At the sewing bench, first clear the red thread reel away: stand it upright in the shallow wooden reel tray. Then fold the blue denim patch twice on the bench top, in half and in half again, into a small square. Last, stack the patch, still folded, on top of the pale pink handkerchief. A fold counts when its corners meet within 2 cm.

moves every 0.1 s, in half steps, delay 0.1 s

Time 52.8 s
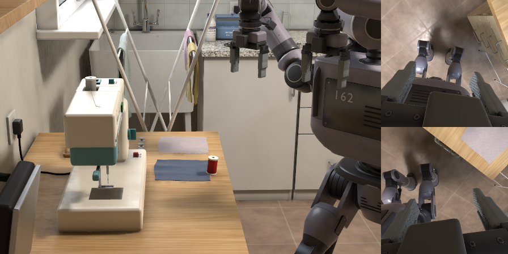C519 R548613723501600500426500568094e562573792 L589601647500600500426500568094e657559625

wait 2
R494502504498504499500
R485506508496510500500
R474510512494516499500e488528516
R466514515492522498500e480538517
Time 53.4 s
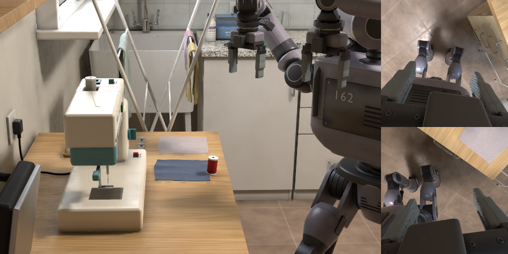C519 R545614725501600497431503572094e560576794 L590601647500600500426500568094e657559625

R459522516490526497500e474550521
R452530517491530496500e470560521
R448540515492534494500e465568516
R446550509492536494500e461576512
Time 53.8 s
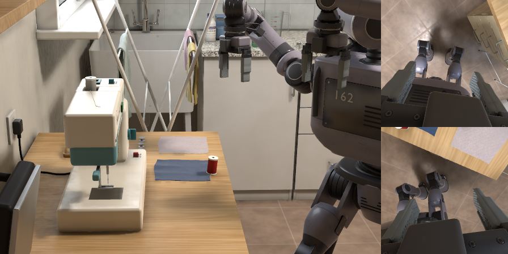C519 R535621728503599490449510585094e554589799 L590601647500600500426500568094e657559625

R446558501493536492500e455582505
R450566489495534491500e449584491
R454572475497532492500e444590477
R460574463501530494500e441586462
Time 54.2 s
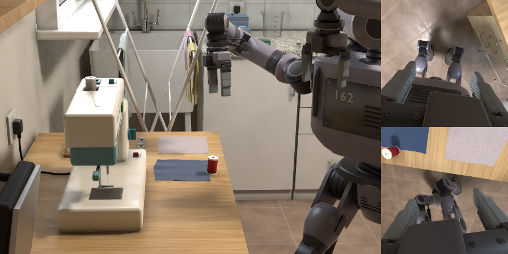C519 R525634726506599485473516595094e544607797 L590601647500600500426500568094e657559625

R466574448504528495500
R473570436509524500500e439570433
R481564426509520504500e444558424
R489554419511518510500e449542417
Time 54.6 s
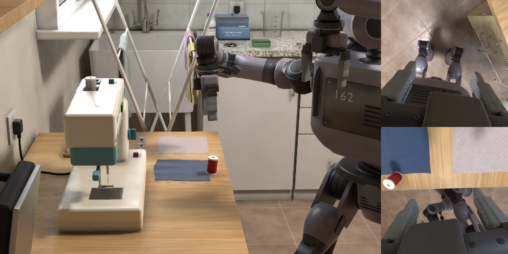C519 R519649713505599489490511599094e531622784 L589601647500600500426500568094e657558625

R492542416511514514500e454528411
R497530416511512519500e461518412
R499522420509510522500e469506414
R501514425506508525500e477498415
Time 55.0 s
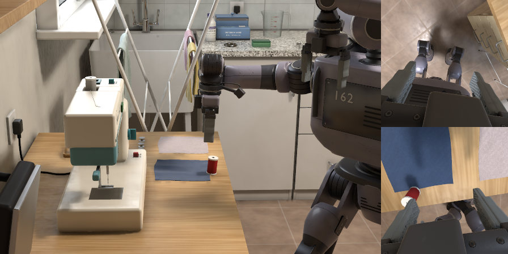C519 R518657695491600498499502600094e522626764 L589601647500600500426500568094e657559625

R502506432505508527500e482492427
R504500442503506526500e488486434
R504496451502504523500e492486443
R501496461500504518500e496488454
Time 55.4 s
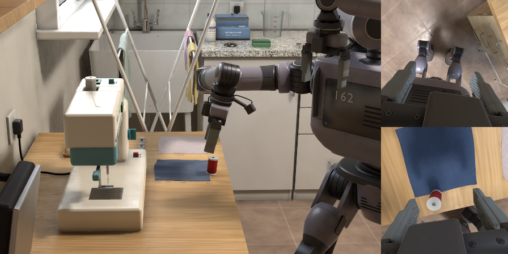C519 R518657682473596501503500600094e519624750 L590601647500600500426500568094e657559625

R501496471500502513500e498490468
R503496481499502511500e499492479
R502498492
hold
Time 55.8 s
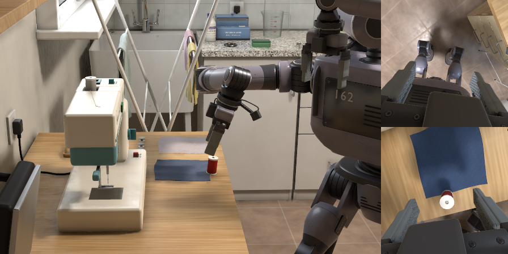C519 R519656678465594502505500600094e519622744 L590601647500600500426500568094e657558625

hold
hold
R502522501500498500488e500500504
R502544501500498500475e500498509
R501554503
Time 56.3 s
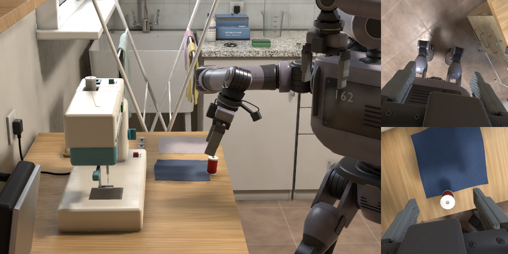C519 R519660678466594502505500600094e519622746 L590601647500600500426500568094e657560625

R502554501500502500478
R502552501
R502542501
R499522502
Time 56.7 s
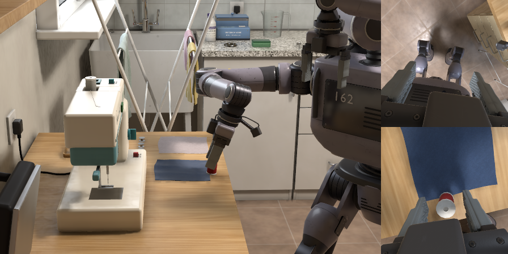C519 R519670678466594502505500600060e519626746 L589601647500600500426500568094e657560625

hold
R500500500
R500500500500500500460
R500500500500500500460
R500500500500500500460
hold
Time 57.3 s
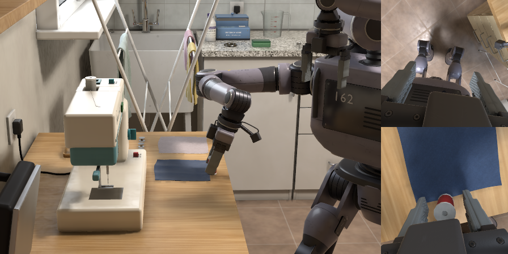C519 R519672678466594502505500600060e519626747 L590601647500600500426500568094e657560625

hold
R500500500500500500470
hold
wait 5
R500468500
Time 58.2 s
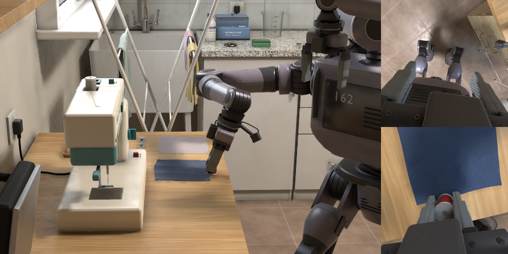C519 R519672678466594502505500600029e519626747 L590601647500600500426500568094e657560625

R497434501
R484412506e496450507
R465412512e501436516
R436432522e503448535
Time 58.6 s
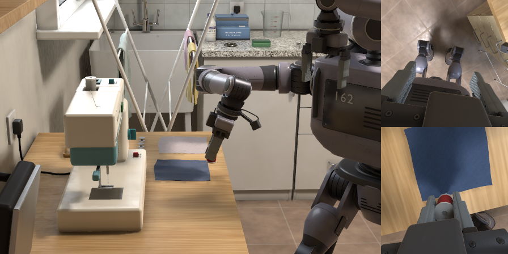C519 R516658679465594502505500600029e519617748 L589601647500600500426500568094e657559625

R412460530e505476540
R399482533
R398492535
R397496537
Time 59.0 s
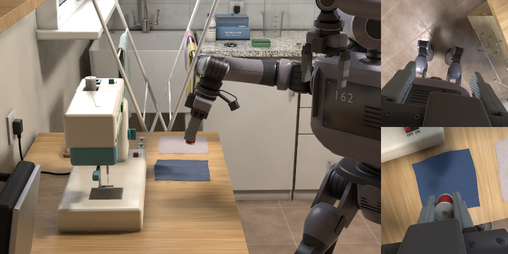C519 R498650685466594502505500600029e520614755 L589601647500600500426500568094e657559625

R398498541
R401498547
R405498554
R408498560
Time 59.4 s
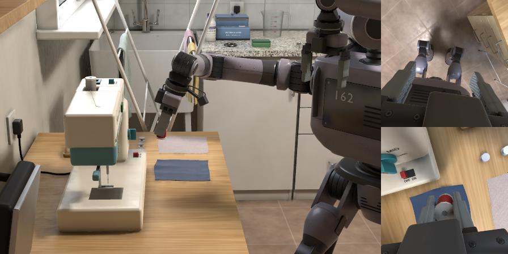C519 R477650695466594502505500600029e521614760 L589601647500600500426500568094e657559625

R411500563
R412500566
R411500563
R407500550
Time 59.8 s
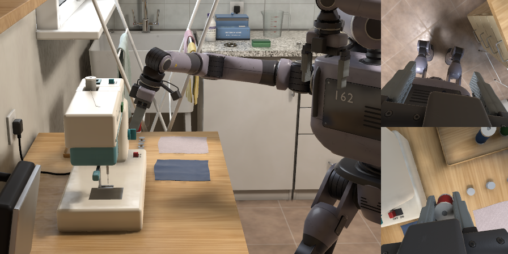C519 R458650708466594502505500600029e521615761 L590601647500600500426500568094e657559625

R402506537
R411530528
R426554524
R447562518
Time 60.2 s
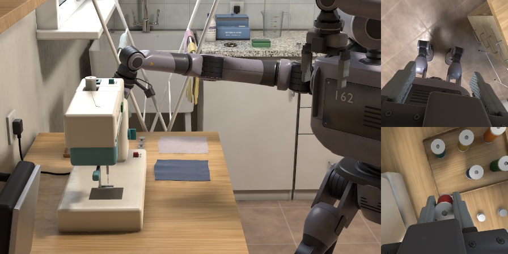C519 R438654716466594502505500600029e519615748 L590601647500600500426500568094e657559625

R466554510
R485532504
hold
hold
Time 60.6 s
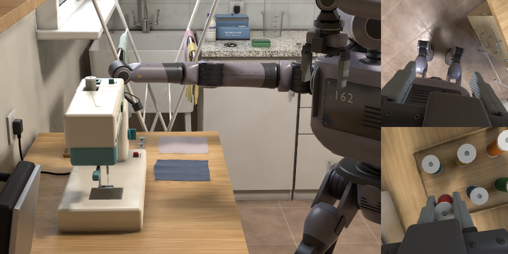C519 R432663719466594502505500600029e519617742 L589601647500600500426500568094e657559625

hold
R500502500 L500502500
R500510500e499506497 L500510500e500510500
R500526500e499522497 L500526500e500526500
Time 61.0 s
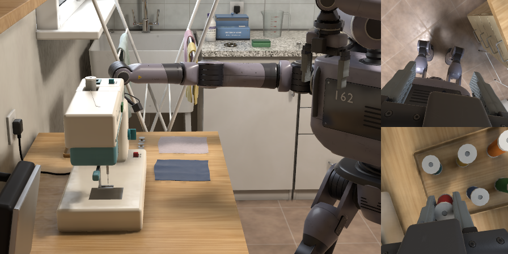C519 R432664719466594502505500600029e519617742 L590602647500600500426500568094e657560625

R500538500e501536498 L500538500e500538500
R500540500e500540500 L500538500e500540500
R500528500e500532500 L500528500e500532500
R500514500 L500514500e500516500
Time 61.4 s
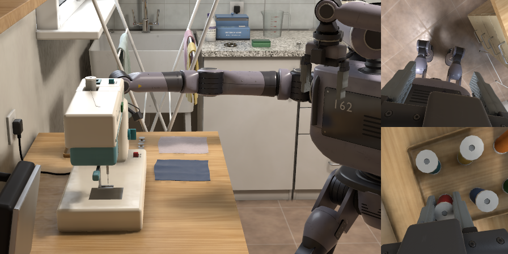C519 R432671719466594502505500600029e519625742 L590609647500600500426500568094e657567625

hold
hold
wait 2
R500504500498500499517
hold
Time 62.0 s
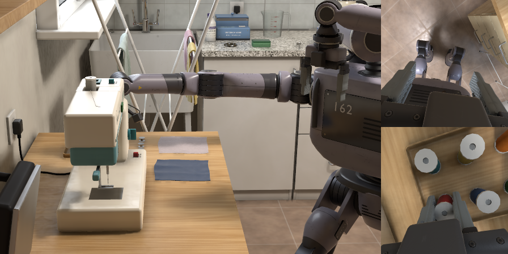C519 R432671719465594502505500600029e519625742 L590610647500600500426500568094e657568625

hold
hold
hold
hold
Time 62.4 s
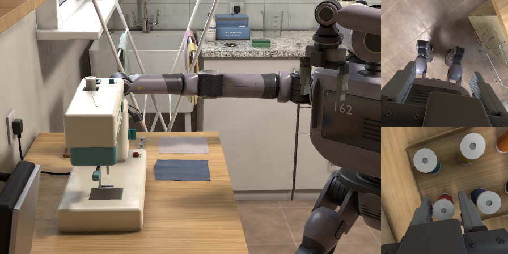C519 R432672719466594501505501600046e519626742 L590610647500600500426500568094e657568625

R503484499
R507458499
R519432498
R535420493
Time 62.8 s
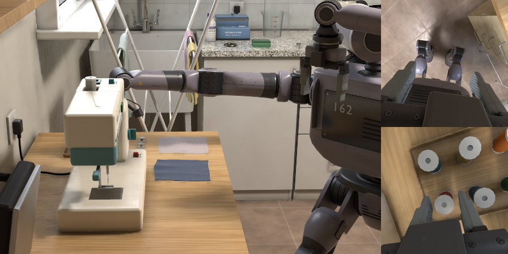C519 R434664718466594501505501600046e519622745 L589610647500600500426500568094e657568625

R554432484
R572458475501500498500
R585484472500498496500
R595502470499498493500
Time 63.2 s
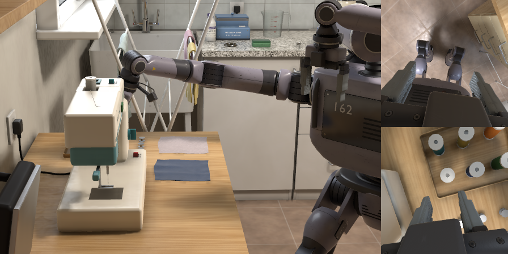C519 R448653714466594501505500600046e521621758 L590610647500600500426500568094e657568625

R601514471498498486495
R604524473496498480500
R604530475496498476492
R604532475497498474500
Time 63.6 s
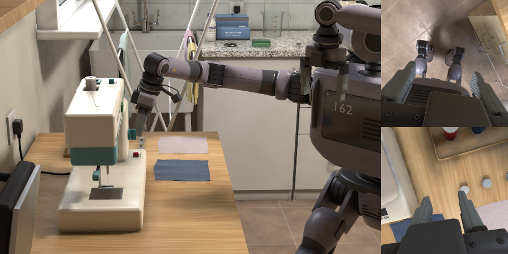C519 R470657708477597499503502600037e523623766 L590610647500600500426500568094e657568625

R604532473497496474500
R604530475496496476497
R593528479496498476495
R575524483496498480500
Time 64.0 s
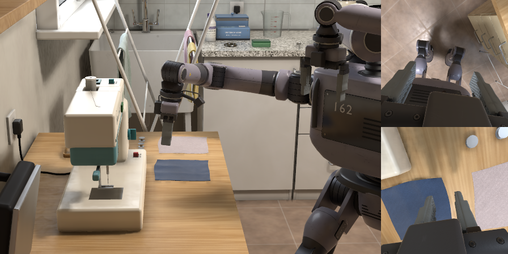C519 R491664703493600497502503600033e524626769 L590610647500600500426500568094e657568625

R554516486498498486500
R528508493
hold
hold
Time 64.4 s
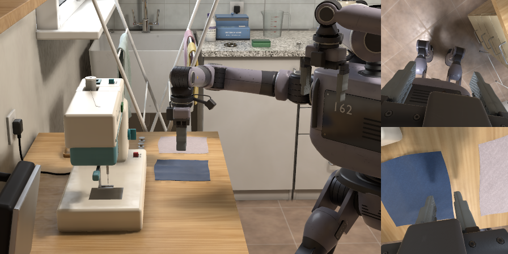C519 R498666702499600496501504600033e524626770 L590610647500600500426500568094e657568625

R501516498e502496501
R501534498
R500540500500502500500
R501540503
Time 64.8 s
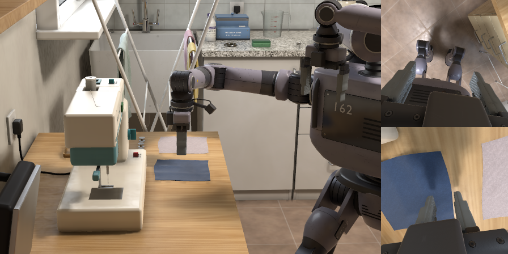C519 R498671702500600496502504600033e524627771 L590610647500600500426500568094e657568625

R502538501
R502534501500502500500
R502520501
R501514503500500500467
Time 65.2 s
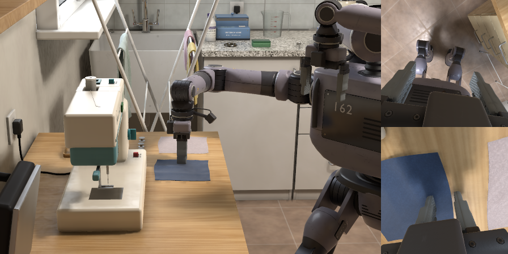C519 R498676702499600496503504600033e524628772 L590610647500600500426500568094e657568625

hold
hold
hold
hold
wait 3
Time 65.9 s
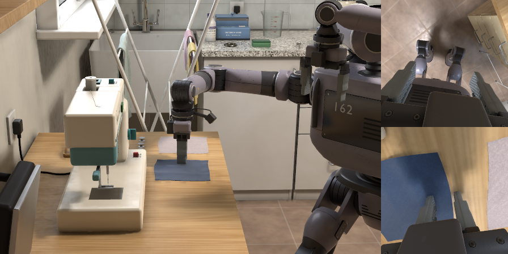C519 R498676703499600497502503600019e525628772 L590610647500600500426500568094e657568625

hold
R500514500501500498500
hold
hold
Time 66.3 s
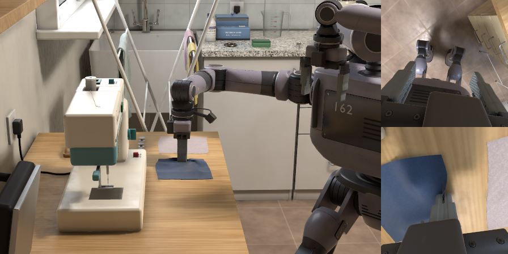C519 R499676702500600495503505600002e525628772 L590610647500600500426500568094e657568625

R501490494507500499500
R500468487513500500500
R500448482518500500500
R501442480520500501500
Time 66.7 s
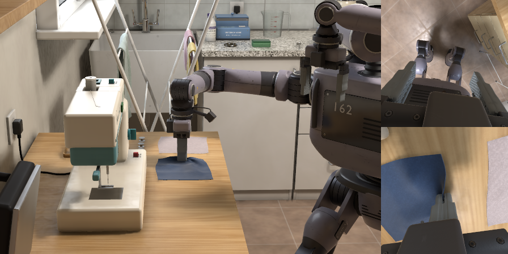C519 R498672700500600502502498600002e522626766 L589610647500600500426500568094e657568625

R499450470522500500500
R500460460527500500500e487466413
R501472452530500499500e493458405
R501482447530500499500e501454398
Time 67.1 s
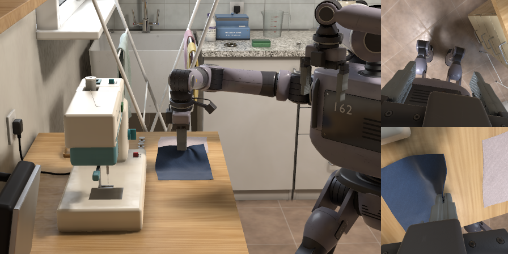C519 R498662693500598519502481598002e519620748 L589610647500600500426500568094e657568625

R499492446528500498500e510456398
R498498445526500502500e517464397
R498506445521500502500e523472398
R500516445520500501500e530484401
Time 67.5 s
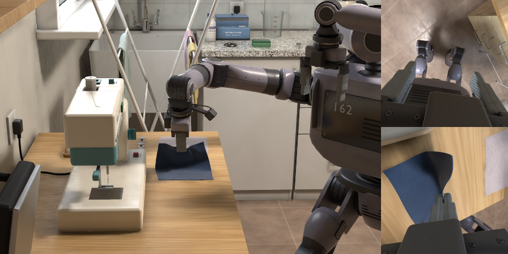C519 R498660682501592539503461592002e523612726 L590610647500600500426500568094e657568625

R499522446516500499500e535496401
R498528450513498500500e537510407
R497530456511498501500e535526419
R500530464508500502500
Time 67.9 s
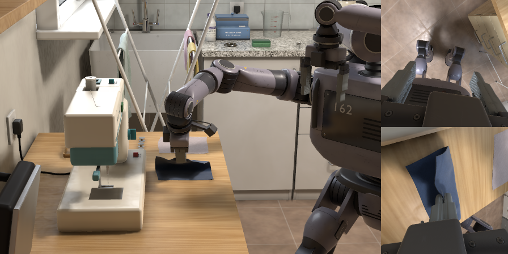C519 R498665671502587549502451587002e530614706 L590610647500600500426500568094e657568625

R501520480
R499508493
hold
R500500500
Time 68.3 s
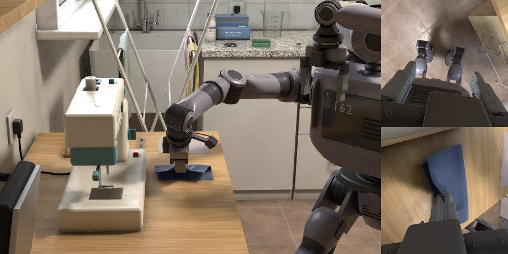C519 R498669667501586551503449586002e533617701 L590610647500600500426500568094e657568625

hold
hold
R511512496501494498500
R520522492501490498528
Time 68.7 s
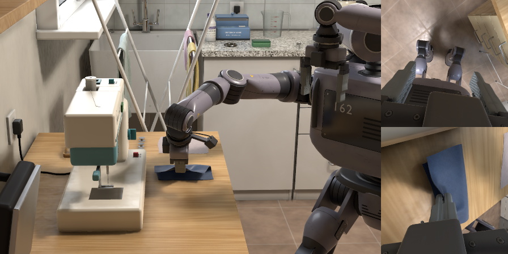C519 R498669667501586551502449586002e532617702 L590610647500600500426500568094e657568625

R516518494
R505506498500498500500
hold
hold
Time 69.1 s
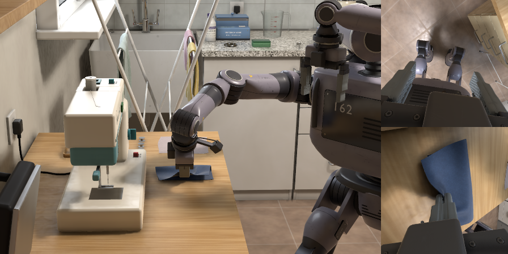C519 R500672666499586551498449586017e532617702 L590610647500600500426500568094e657568625

hold
R500496500497502501500
R501474494488508503500
R500452491477520506493
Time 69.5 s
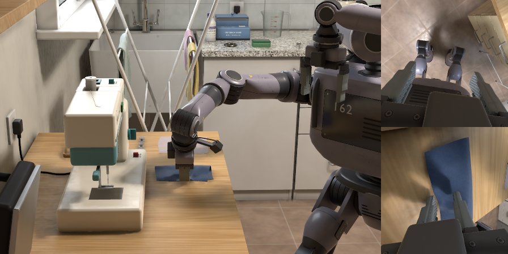C519 R500671666500587550499450587030e531615704 L589610647500600500426500568094e657568625

R498450499472546511500
R497464512472572515486
R497478521476586517500
R497484525480590519494
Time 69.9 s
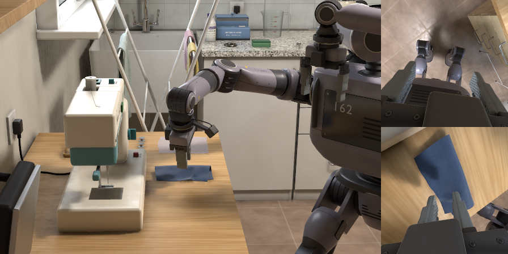C519 R500662666506595531538469587016e526610717 L589610647500600500426500568094e657568625

R495486524480590517500
R493488523480590517500e485484575
R493488523480590517500e490484575
R492490525483584516491e494488573
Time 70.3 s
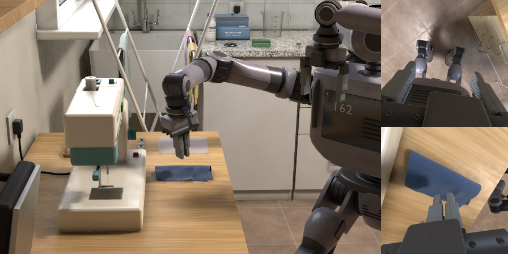C519 R499659672507599512587488547009e523606734 L589610647500600500426500568094e657568625

R492492521485570513500
R493494514488552510500
R496496507495528506500
R499498502499510502500
